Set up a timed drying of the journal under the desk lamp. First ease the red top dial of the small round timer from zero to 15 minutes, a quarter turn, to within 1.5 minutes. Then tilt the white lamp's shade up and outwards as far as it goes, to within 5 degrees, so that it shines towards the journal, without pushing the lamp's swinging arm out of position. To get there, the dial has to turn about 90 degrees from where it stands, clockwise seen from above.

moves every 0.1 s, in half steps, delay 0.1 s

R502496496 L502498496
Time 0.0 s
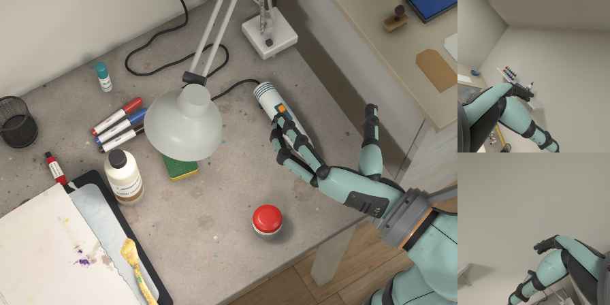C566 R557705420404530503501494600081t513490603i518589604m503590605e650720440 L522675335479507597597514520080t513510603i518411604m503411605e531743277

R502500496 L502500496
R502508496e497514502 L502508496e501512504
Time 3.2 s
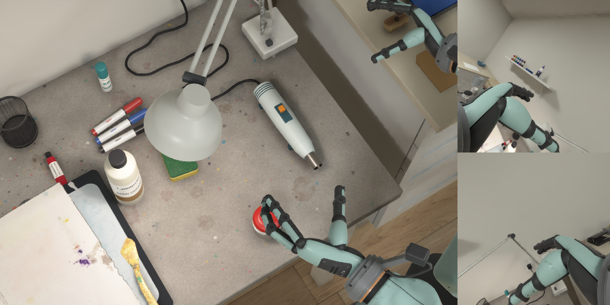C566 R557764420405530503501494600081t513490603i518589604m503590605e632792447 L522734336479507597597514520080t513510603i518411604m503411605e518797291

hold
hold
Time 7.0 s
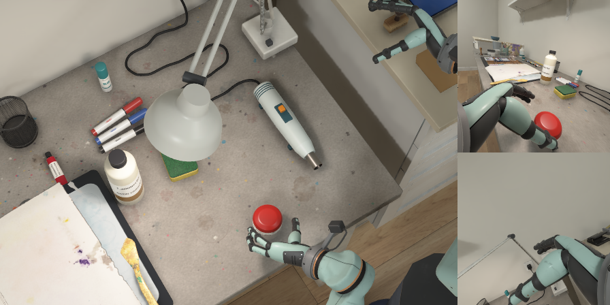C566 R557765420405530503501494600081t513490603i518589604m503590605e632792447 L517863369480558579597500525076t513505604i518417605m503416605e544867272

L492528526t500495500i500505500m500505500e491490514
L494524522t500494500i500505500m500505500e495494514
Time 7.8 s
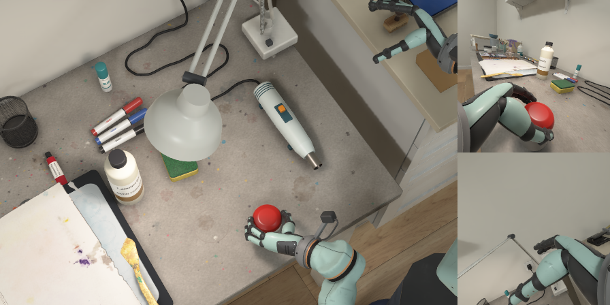C566 R557765420405530503501494600081t513490603i518589604m503590605e632792447 L515870375480558579597500525057t514497604i518428605m504425605e543865275

Lt500489500i500504500m500502500
Lt500480499i500509500m500506500
L502504499502498499500t500475497i499514499m500508499
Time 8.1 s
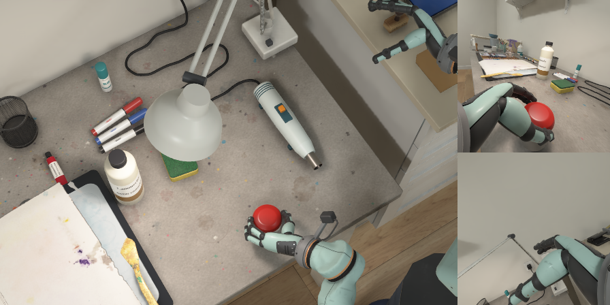C566 R557765420405530503501494600081t513490603i518589604m503590605e632792447 L515870375480558579597500524056t514495604i518428605m504425605e543865275

L500508497502500499500
L499508498500506500500t499477497i499515499m500510499
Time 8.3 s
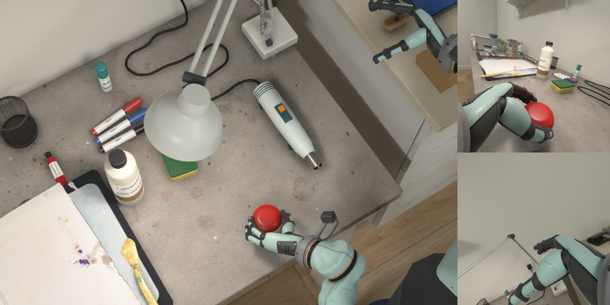C566 R558764420405530503501494600081t513490603i518589604m503590605e632792447 L515870375480557580597500525054t515493604i518429605m504425605e543865275

L497508500497512500500i499515498
L496508498499520498500
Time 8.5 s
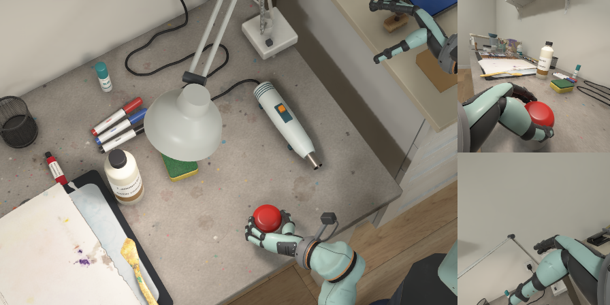C566 R558764420405530503501494600081t513490603i518589604m503590605e632792447 L515870375482557580598500522053t516493605i519429605m504426605e542864273

L496508498499526498500t497477497
L497508500499530498500e476486468
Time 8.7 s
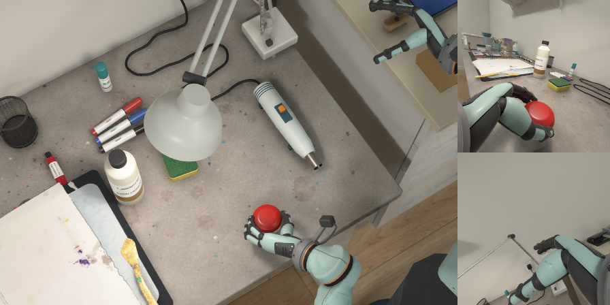C566 R557764420405530503501494600081t513490603i518589604m503590605e632792447 L515870375489557581599500513053t517494605i519429605m504426605e538862270

L497508500499530498500
L497508500499530498500
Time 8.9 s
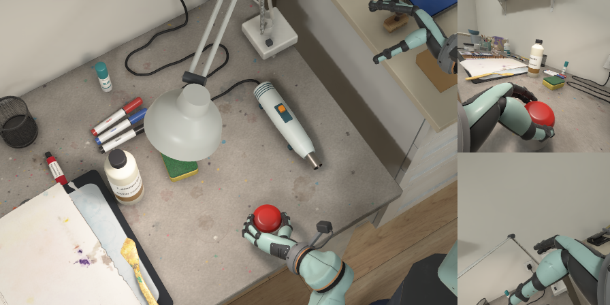C566 R557765420405530503501494600081t513490603i518589604m503590605e632793447 L515871375498557582600500502053t517494605i519429605m504426605e535860266

L496508501499530498500t495477497m500509499
L497508500499530498500
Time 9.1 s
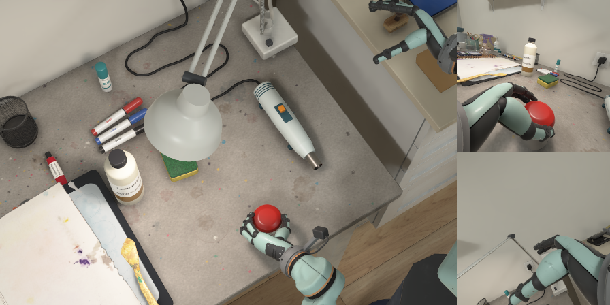C566 R557764420405530503501494600081t513490603i518589604m503590605e632793447 L515871375507557582600500491053t517494605i519429605m504426605e532856263

L497508500499530498500
L498508501499530498500e465454484
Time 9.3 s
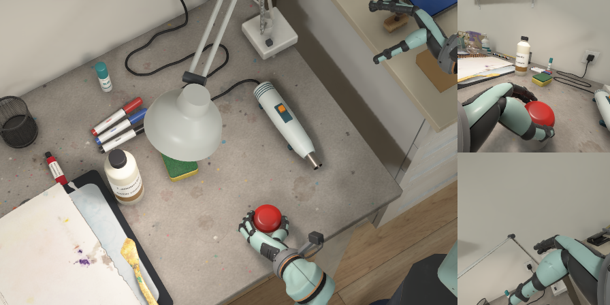C566 R557764420405530503501494600081t513490603i518589604m503590605e632793447 L515871375517557580598500480053t517494605i519429605m504426605e528852261

L498508501499528498500e464450490
L498510501500528500500
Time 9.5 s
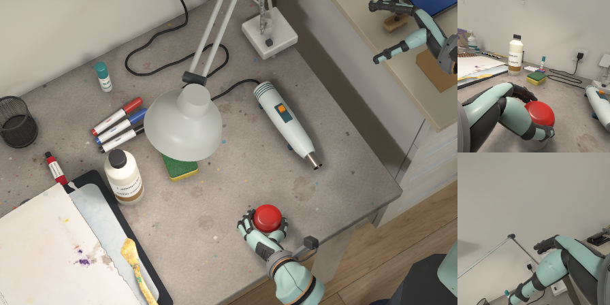C566 R557764420405530503501494600081t513490603i518589604m503590605e632793447 L515871375526557578595500469053t517494605i519429605m504426605e524846260

L498510501498530501500t494476497
L498510501497530500500
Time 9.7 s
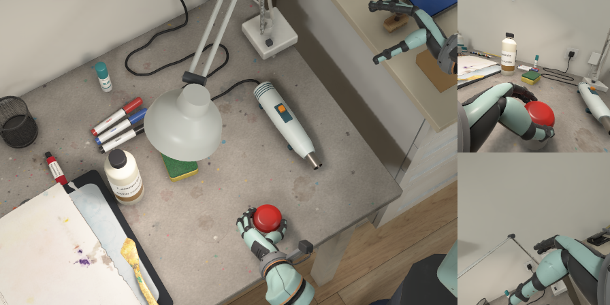C566 R557764420405530503501494600081t513490603i518589604m503590605e632793447 L515871375534557575591501459053t517494605i519429605m505426605e521841259

L500510503497530500500t498476497i498515499m499508499
L500510503497530500500
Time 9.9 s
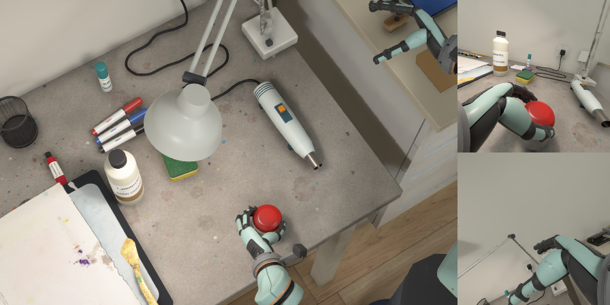C566 R557764420405530503501494600081t513490603i518589604m503590605e632793447 L515871375542557571586500448053t517494605i519429605m505426605e517833260

L500510503499530498500
L500510503499528498500
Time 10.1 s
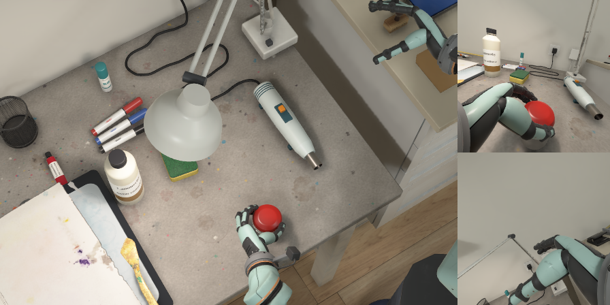C566 R557764419405530503501494600081t513490603i518589604m503590605e632793447 L515871375550557565579500439053t518493605i520429605m504426605e514823263

L500510503497528500500
L500510503497530502500e502418574
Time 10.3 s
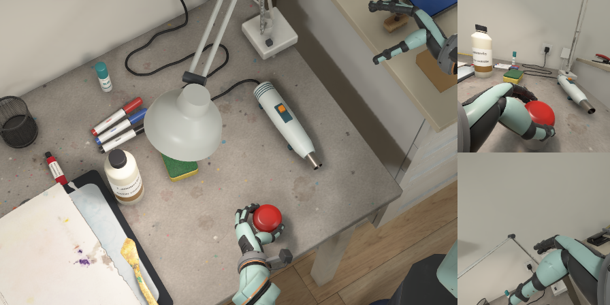C566 R557764419405530503501494600081t513490603i518589604m503590605e632793447 L514871375557556560572501431053t518493605i520429605m504426605e512812270

L500510503497530502500
L500510503496530501500
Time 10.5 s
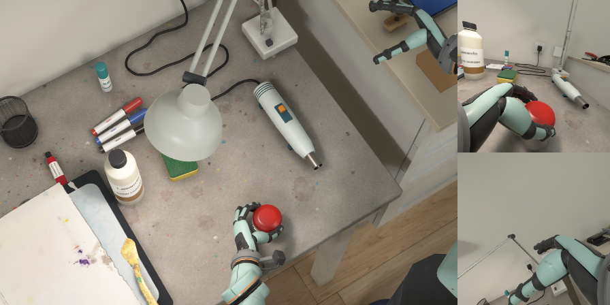C566 R558764420405530503501494600081t513490603i518589604m503590605e632792447 L514871376563556553564501423053t519494605i520429605m504426605e513806277

L500510503496530501500
L502510503497530500500
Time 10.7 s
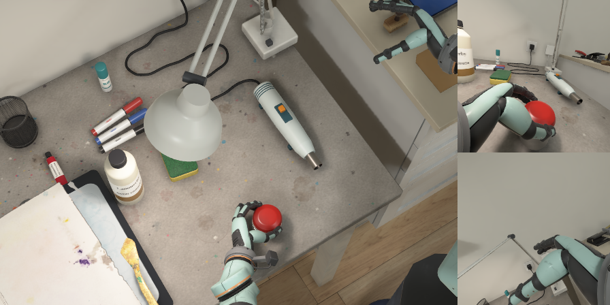C566 R558764420405530503501494600081t513490603i518589604m503590605e632792447 L514871376569557546555501416053t519494605i520429605m504427605e515803283

L502510503497528500500
L501510502497528502500
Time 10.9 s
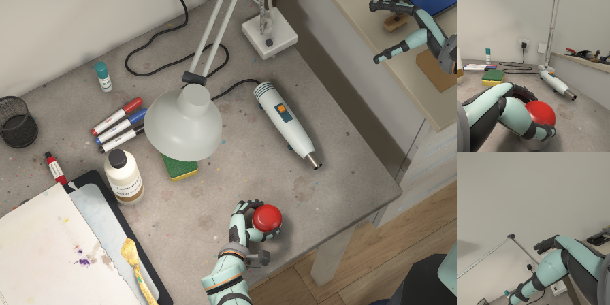C566 R557764420405530503501494600081t513490603i518589604m503590605e632792447 L514871376574556538545501411053t519494605i520429605m504427605e516804288

L501510502497528502500
L502510503498524501500
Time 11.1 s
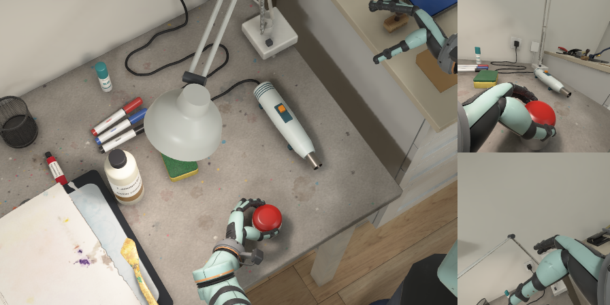C566 R558764420405530503501494600081t513490603i518589604m503590605e632792447 L514871376577557530535501407053t519494605i520429605m504427605e518806292

L503510500497518500500
hold
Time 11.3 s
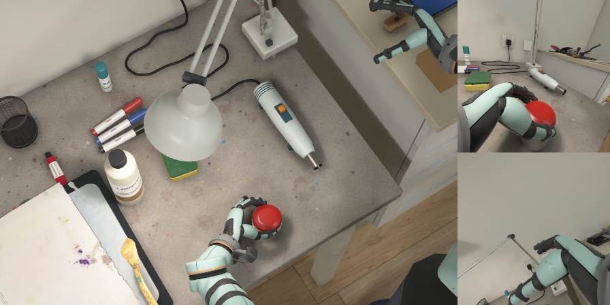C566 R558764420405530503501494600081t513490603i518589604m503590605e632792447 L514871376579557523528501404053t520494605i520429605m504427605e520808295

hold
hold
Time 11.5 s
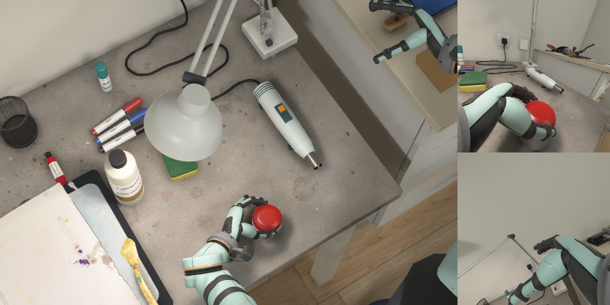C566 R557764420405530503501494600081t513490603i518589604m503590605e632792447 L514871376580556521526501403053t519494605i520429605m504427605e520809295

L504510499498504501500
L504510499498508501500e506524508
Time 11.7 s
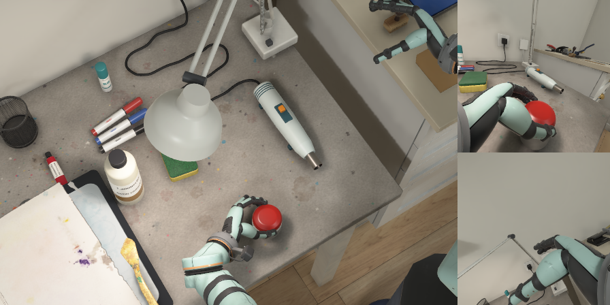C566 R558764420405530503501494600081t513490603i518589604m503590605e632792447 L514871376580557521525501403053t519494605i520429605m504427605e520809296

L504512499497510502500e509532511
L504512499497512502500e513536517
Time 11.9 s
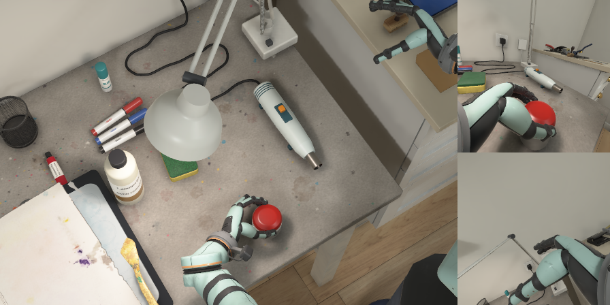C566 R558764420405530503501494600081t513490603i518589604m503590605e632792447 L514871376580557519522501402053t520494605i520429605m504427605e521812296

L504510499498512501500e516534518
L504510499498508501500
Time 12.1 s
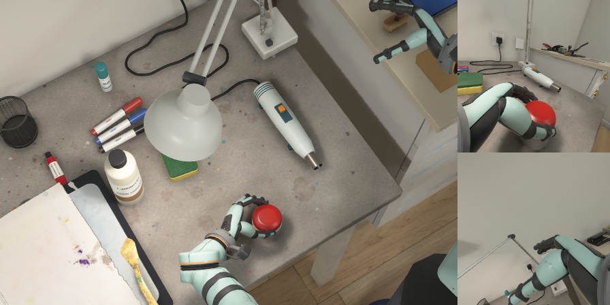C566 R558764420405530503501494600081t513490603i518589604m503590605e632792447 L514871376581557515518501402053t520494605i520429605m504427605e522814298

hold
L505510496497502500500
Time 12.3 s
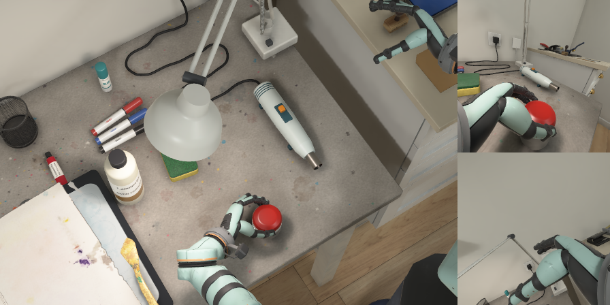C566 R558764420405530503501494600081t513490603i518589604m503590605e632792447 L514871376581557513515501401053t520494605i520429605m504427605e523815298

hold
hold
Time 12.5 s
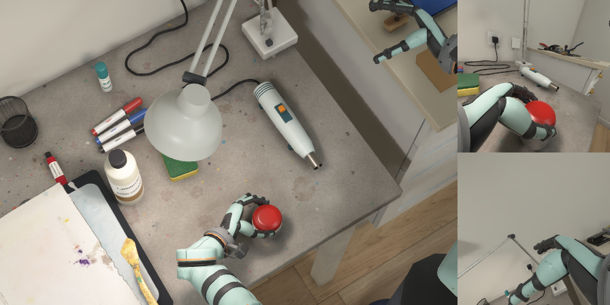C566 R558764420405530503501494600081t513490603i518589604m503590605e632792447 L514871376581557513515501401053t520494605i520429605m504427605e523816299

L503504498t496482498i498511499m500506500
L503500498t499494500i499504500m500502500
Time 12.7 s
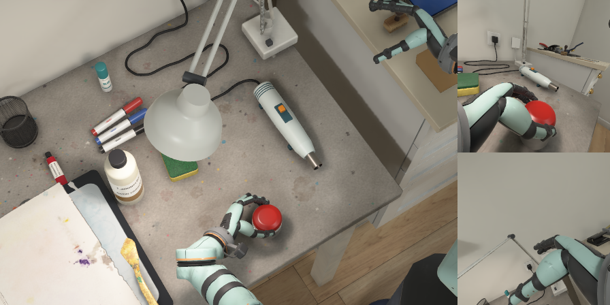C566 R558764420405530503501494600081t513490603i518589604m503590605e632792447 L514871376581557513515501401053t520494605i520429605m504427605e523815299

L503496498t500501500i500499500m500499500
L503492498t501501500i500498500m500499500e496498491
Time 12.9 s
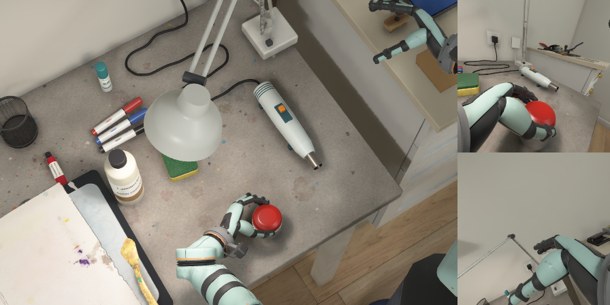C566 R557765420405530503501494600081t513490603i518589604m503590605e632792447 L514871376581557512515500401054t519495605i520429605m504426605e523815298

L495474494503494500500t501501500i500498500m500498500e485484477
L483452491508486501500t501502500i500497500m500497500
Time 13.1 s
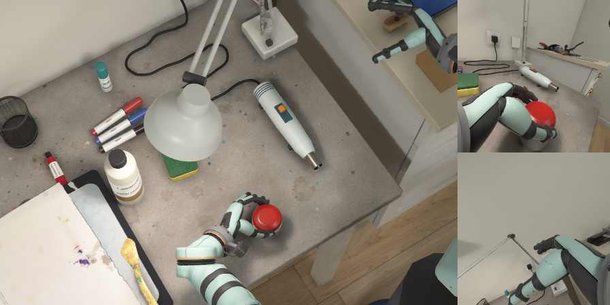C566 R557765420405530503501494600081t513490603i518589604m503590605e632792447 L514870376581557513516500401057t520496605i520428605m504426605e521813295

L473426488513476500500t498505500i499493500m500494500
L466412486516470498500t495510500i499488500m500489500
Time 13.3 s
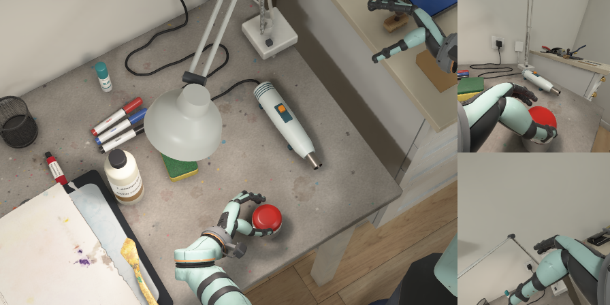C566 R557764420405530503501494600081t513490603i518589604m503590605e632792447 L511864376580557521523504403059t520497605i520426605m504424605e517806289

L465412484516468498500t494513498i498488499m500487500
L468420484515468496500t495510498i498492499
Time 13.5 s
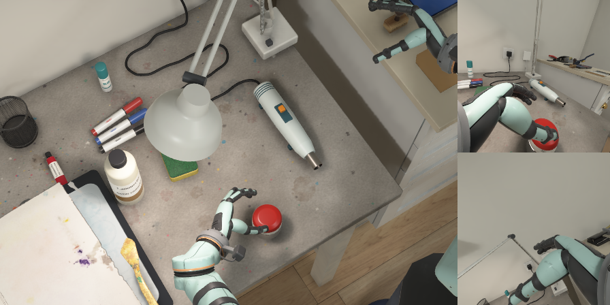C566 R557764420405530503501494600081t513490603i518589604m503590605e632792447 L506854375577555534535510407073t517503605i520418605m504417605e514799281

L472426483516468495500i499495499
L477430483516466495500
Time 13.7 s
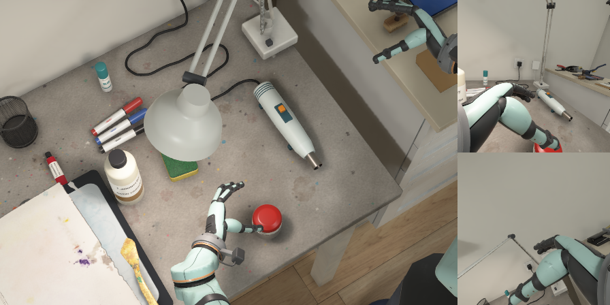C566 R557764420405530503501494600081t513490603i518589604m503590605e632792447 L503845374572551547546515413080t514509603i518413605m504411605e513795273

L478432484516466495500
L479430483516466495500t499500500
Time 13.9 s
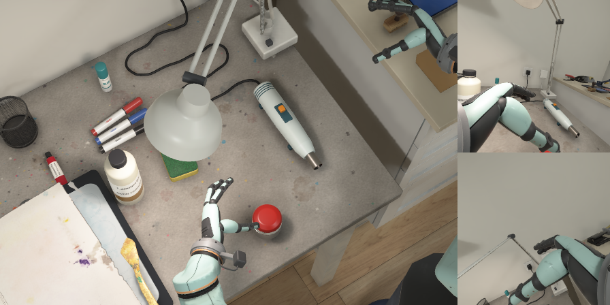C566 R557764420405530503501494600081t513490603i518589604m503590605e632792447 L500837372566547559558519421080t514511603i518411604m504410605e512794265

L477424483515466496500
L477418483514466495500
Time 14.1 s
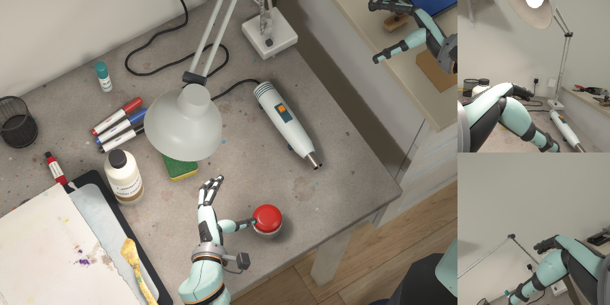C566 R557764420405530503501494600081t513490603i518589604m503590605e632793447 L497829371558542570568522430080t513511603i518411604m504410605e512794258

L476408485514466495500
L475400487514468495500
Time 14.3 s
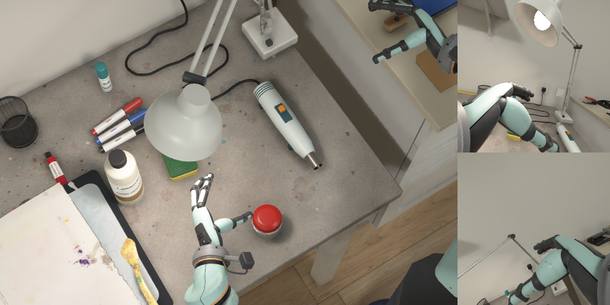C566 R557764420405530503501494600081t513490603i518589604m503590605e632793447 L494820370548538579577524441080t513511603i518411604m504410605e512795252

L476398491512468493500
L479400496511468494500
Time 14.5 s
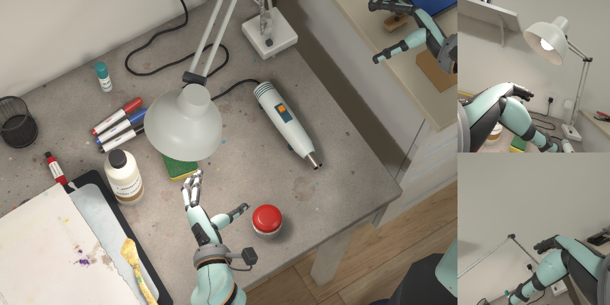C566 R557764420405530503501494600081t513490603i518589604m503590605e632793447 L490808369539533586584525452080t513511603i518411604m504410605e512797249

L483414501509470496500
L490432507508474497500
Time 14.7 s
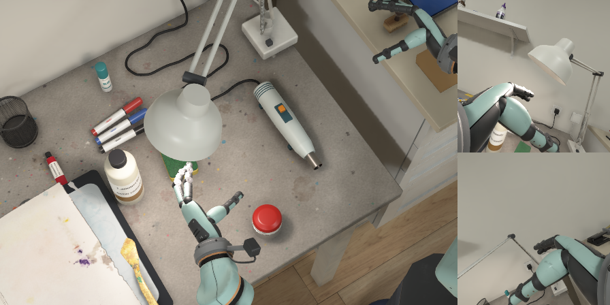C566 R557764420405530503501494600081t513490603i518589604m503590605e632793447 L488797369529529591590524464080t513511603i518411604m504410605e512799249

L496456511506482498500
L501474512505488496500
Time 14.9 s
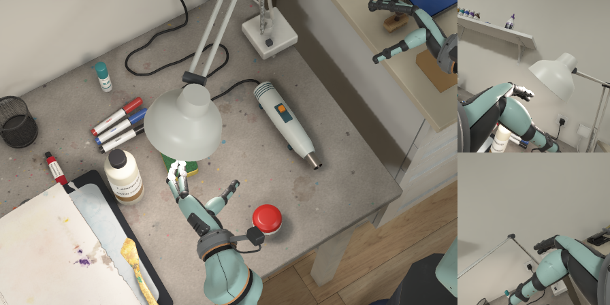C566 R557765420405530503501494600081t513490603i518589604m503590605e632793447 L486791370521527594593524473080t513511603i518411604m504410605e512800252

L502488506503492498500
hold
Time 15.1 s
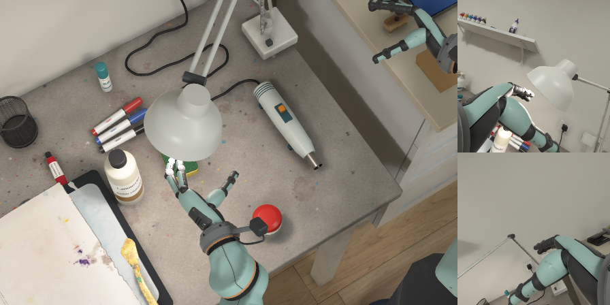C566 R557765420405530503501494600081t513490603i518589604m503590605e632793447 L486789372518525595595523476080t513511603i518411604m504410605e512802254

L502496496
hold
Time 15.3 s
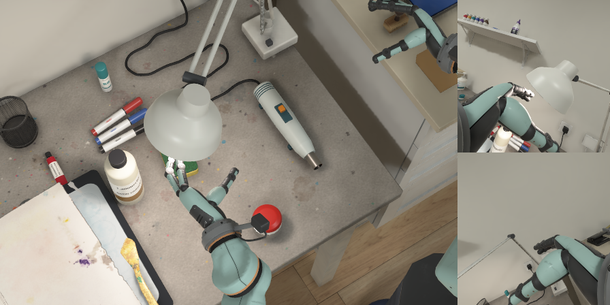C566 R557765420405530503501494600081t513490603i518589604m503590605e632793447 L486789371517525595595523477080t513511603i518411604m504410605e512802254

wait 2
L503496498
L504496495
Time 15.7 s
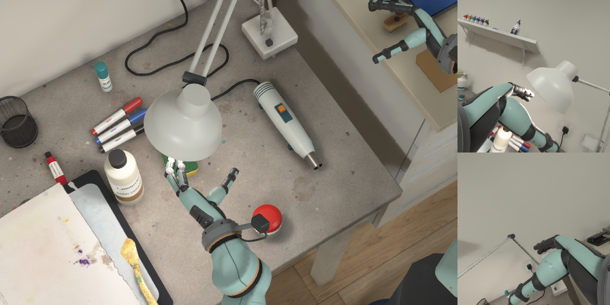C566 R557765420405530503501494600081t513490603i518589604m503590605e632793447 L486789372517525595595523477080t513511603i518411604m504410605e512802254

L504496495
hold
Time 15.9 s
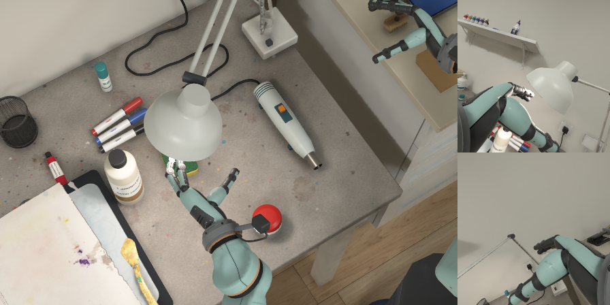C566 R557765420405530503501494600081t513490603i518589604m503590605e632793447 L486789371517525595595523477080t513511603i518411604m504410605e512802253

hold
hold
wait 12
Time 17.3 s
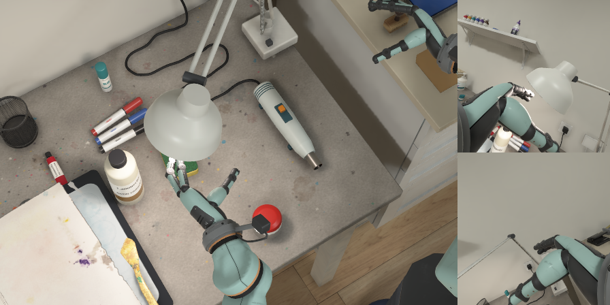C566 R557765420405530503501494600081t513490603i518589604m503590605e632793447 L486789371517525595595523477080t513511603i518411604m504410605e512802253

hold
hold
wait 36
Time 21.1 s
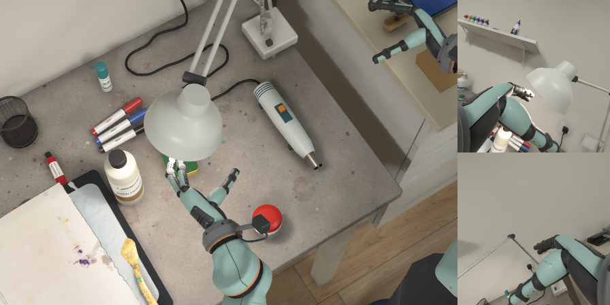C566 R557765420405530503501494600081t513490603i518589604m503590605e632793447 L486789371517525595595523477080t513511603i518411604m504410605e512802253

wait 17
L502496496498500501500
L501490494492500503500
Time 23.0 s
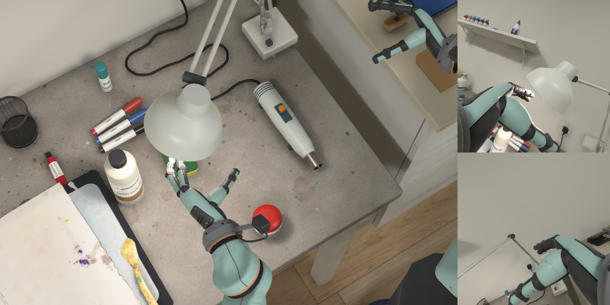C566 R557765420405530503501494600081t513490603i518589604m503590605e632793447 L486789371517526595595523477080t513511603i518411604m504410605e512801253

L497484490488500507500
L496476485480500510500
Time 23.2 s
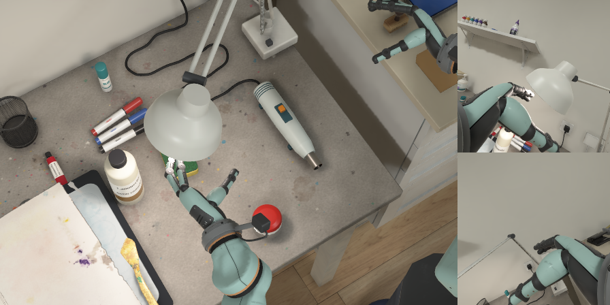C566 R557765420405530503501494600081t513490603i518589604m503590605e632793447 L486788370516531594594524476080t513511603i518411604m504410605e512797252

L494468482473500511500
L494464479470498510500
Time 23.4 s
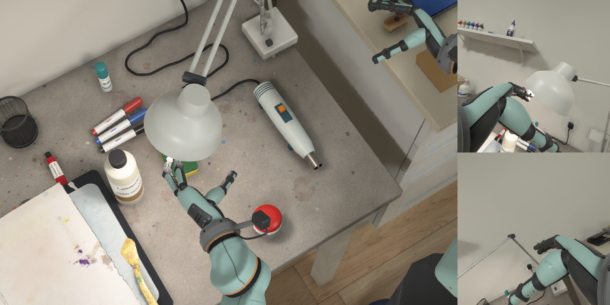C566 R557765420405530503501494600081t513490603i518589604m503590605e632793447 L485785369515540590593525473080t513511603i518411604m504410605e514787251

L495462481470498510500
L497458482470500513500
